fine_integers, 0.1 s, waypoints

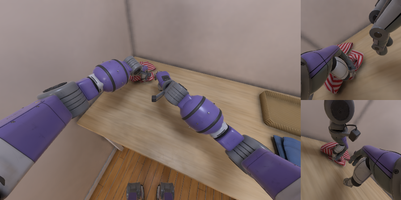R 580 -46 878, 44 9 -89, 87 18 45, 50, tips 15 15 124, 24 80 125, 6 80 125, -10 40 66. L 679 38 819, 7 -1 -100, -96 27 -7, 0, tips 16 -40 123, 23 -52 125, 6 -53 124, -10 -43 56. Base. Head 0 54. Camera 155 0 1315, 58 0 -81, 0 -100 0
57959,-4587,87759,17636,21710,5160,5008,1512,1454,12432,2367,7952,12527,636,7972,12508,-992,4030,6638,67949,3842,81883,-18747,24609,-835,0,1615,-3956,12304,2324,-5234,12522,625,-5321,12415,-988,-4276,5558,0,0,0,-14,9485

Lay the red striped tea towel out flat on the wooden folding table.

57898,-4591,87667,17623,21768,5126,4975,1525,1433,12433,2439,7921,12528,634,7988,12520,-993,4062,6616,67831,3738,82783,-18737,24597,-1005,0,1711,-5753,11567,2123,-4129,12019,543,-4560,11996,-986,-4279,5550,26,-1,-5,-56,9485
